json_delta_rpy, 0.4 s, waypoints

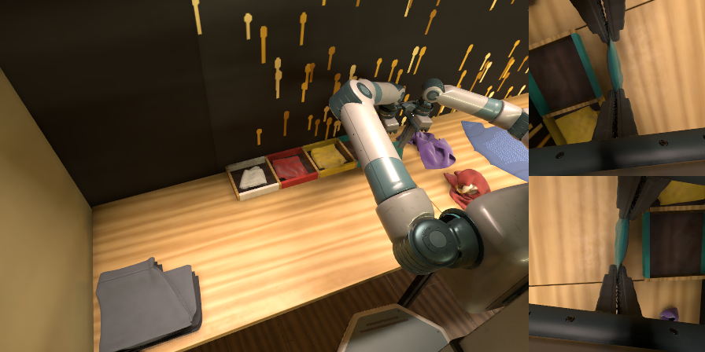R 662 -120 171, 1 16 -99, 100 -7 0, 3. L 673 -20 172, 0 -5 -100, -100 6 0, 3. Base. Camera -217 668 1097, 66 -15 -73, -23 -97 -1

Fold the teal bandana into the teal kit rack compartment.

{"right": {"position": {"x": 15.3, "y": -12.8, "z": 0.1}, "rotation": {"roll": -0.1, "pitch": -0.4, "yaw": 9.5}, "grip": 0.00}, "left": {"position": {"x": -2.4, "y": -11.6, "z": 0.4}, "rotation": {"roll": 0.0, "pitch": 0.1, "yaw": 9.5}, "grip": 0.01}, "base": {"forward": 0.0, "left": 0.1, "turn_left": 0.0}}
